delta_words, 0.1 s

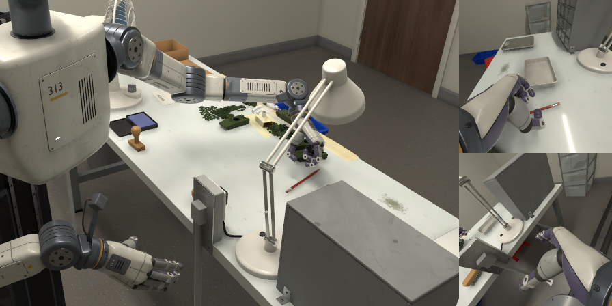R -125 766 862, 34 52 78, 84 20 -50, 96, tips 15 -12 123, 21 106 124, 4 106 125, -13 107 122, -28 104 102. L 242 807 1312, -28 88 -38, -78 2 63, 18, tips 17 -23 106, 17 -67 108, 6 -44 74, -10 -41 66, -22 -39 60. Base. Camera 870, 2 51 86, 100 -4 0

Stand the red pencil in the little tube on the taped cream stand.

R right 0 L right 9 down 18 away 7 tipaway 1 cw 2 close 3t500498499i500503499m500500500r500500500l500500500 B500500500
